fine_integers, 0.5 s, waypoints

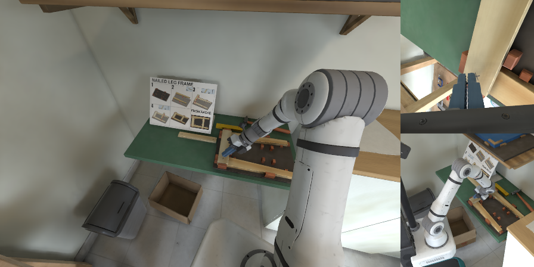R 429 286 894, -36 51 -78, 49 -61 -62, 2. Base. Head 29 47. Camera -8 187 1508, 60 33 -73, 49 -87 0
42903,28628,89384,-23528,-8085,2483,205,0,0,0,5067,8210

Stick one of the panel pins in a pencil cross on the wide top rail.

42794,29029,88571,-23602,-8106,2448,0,1,0,-1,5092,8209
